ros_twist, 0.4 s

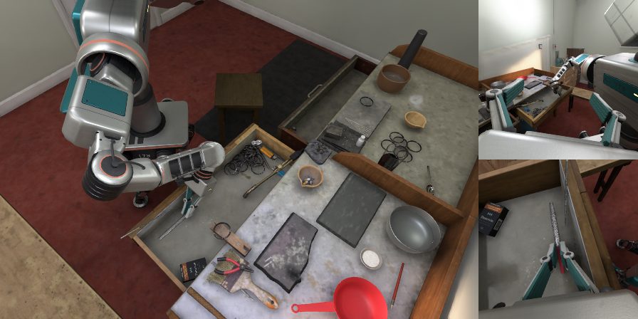R 260 -580 20, -40 -35 -85, -66 75 0, 8. L 443 72 488, -21 -97 -7, -96 22 -19, 144. Camera 396 -1033 1007, 6 56 -83, 99 -10 1

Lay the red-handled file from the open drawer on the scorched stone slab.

right_twist: {linear: {x: 0.012, y: -0.009, z: 0.027}, angular: {x: 0.01, y: 0.00, z: 0.01}}
right_gripper: {position: 0.004}
left_twist: {linear: {x: 0.000, y: 0.000, z: 0.000}, angular: {x: 0.00, y: 0.00, z: 0.00}}
left_gripper: {position: 0.144}
